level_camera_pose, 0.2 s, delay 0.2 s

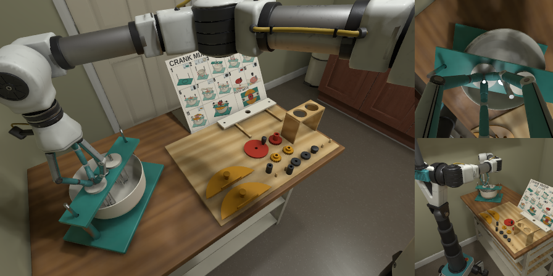R -316 450 323, 0 100 0, 49 0 87, 4, tips 0 -8 199, 7 4 199, -8 5 199. Base. Camera 616, -3 70 72, 100 5 0
R421613331500600500549500587004t500500500i500500500m500500500 B500500500

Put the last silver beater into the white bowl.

R421613331500600500549500587012t500495500i505502500m495502500
